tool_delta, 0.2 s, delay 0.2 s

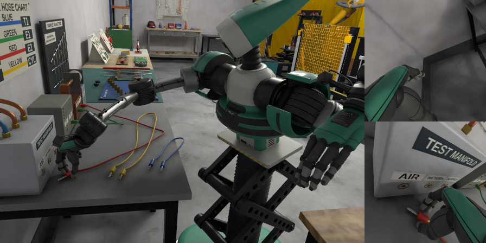R -345 504 756, -4 100 -3, -84 -2 54, 26, tips 15 27 124, 24 67 125, 6 67 125, -10 40 66, -21 39 60. L 298 288 477, 0 100 0, 85 0 53, 96, tips 15 12 123, 21 -106 124, 4 -106 125, -13 -107 122, -28 -104 102. Base. Camera 520, 2 38 93, 100 -5 0

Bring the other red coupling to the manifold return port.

R500500503500500500501t500500500i500500500m500500500r500500500l500500500
